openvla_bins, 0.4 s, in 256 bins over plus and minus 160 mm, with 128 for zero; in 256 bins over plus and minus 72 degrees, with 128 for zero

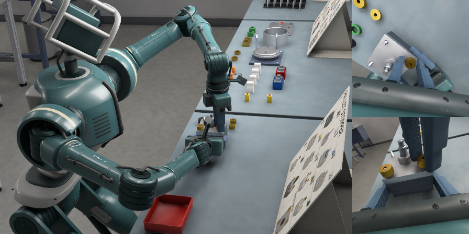R 109 68 1849, 24 -18 95, 97 5 -24, 84. L 135 26 1819, 7 89 46, 24 43 -87, 28. Base. Camera 943, -7 -89 -46

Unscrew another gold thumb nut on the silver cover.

128 128 128 128 128 128 171 128 128 128 133 185 158 65 128 128 128
